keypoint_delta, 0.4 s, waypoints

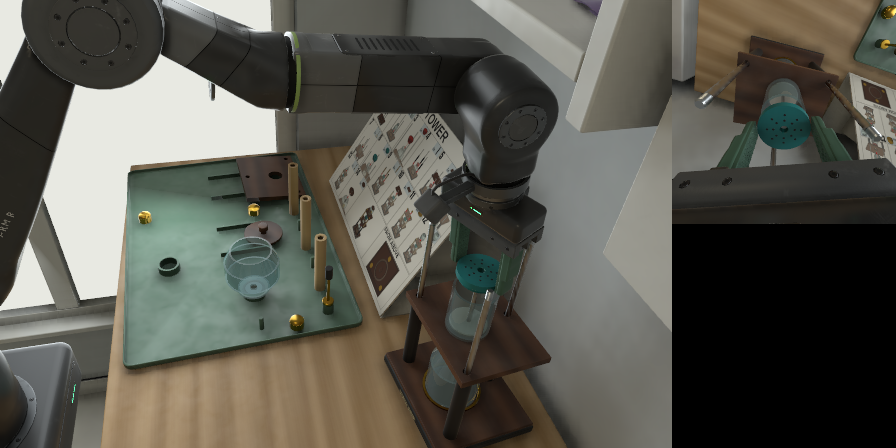R 191 467 506, 10 99 8, -60 0 80, 61. Base. Camera 734, 2 62 78, 100 -3 0

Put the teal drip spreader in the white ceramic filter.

R500509500494500507506500491 B500500500
